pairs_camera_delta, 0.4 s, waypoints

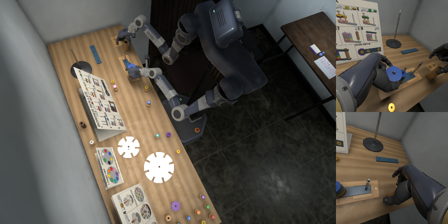R -324 -494 1509, -15 50 85, -99 -15 -9, 47, tips 15 4 124, 15 89 125, 6 43 74, -9 40 66, -21 39 59. L -254 -311 1451, -32 -39 86, 94 -26 23, 32, tips 15 -14 124, 16 -78 125, 6 -45 62, -10 -42 56, -22 -41 51. Base. Camera 1393, 13 -35 -93

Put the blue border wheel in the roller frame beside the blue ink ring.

R: position x=+0 y=+0 z=+0 grip=+1 thumb thumb_x=+0 thumb_y=+0 thumb_z=+0 index index_x=+0 index_y=+0 index_z=+0 middle middle_x=+0 middle_y=+1 middle_z=-1 ring ring_x=+0 ring_y=+0 ring_z=+0 little little_x=+0 little_y=+0 little_z=+0 | L: position x=-1 y=+5 z=+11 grip=-15 thumb thumb_x=+1 thumb_y=-8 thumb_z=-1 index index_x=+1 index_y=+9 index_z=-1 middle middle_x=+0 middle_y=+1 middle_z=+1 ring ring_x=+0 ring_y=+0 ring_z=+0 little little_x=+0 little_y=+0 little_z=+0 | base forward=+0 left=+0 turn_left=+0.0
